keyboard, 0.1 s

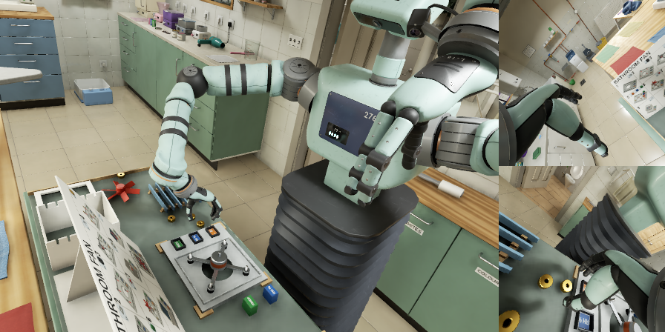R -51 609 725, 1 100 0, 94 -1 34, 51, tips 13 7 104, 18 71 105, 3 70 105. L 151 144 263, 0 100 0, 76 0 65, 81, tips 13 10 103, 18 -89 104, 3 -90 105. Base. Camera 1512, 7 51 86, 99 -14 0

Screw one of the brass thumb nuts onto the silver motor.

R> f3
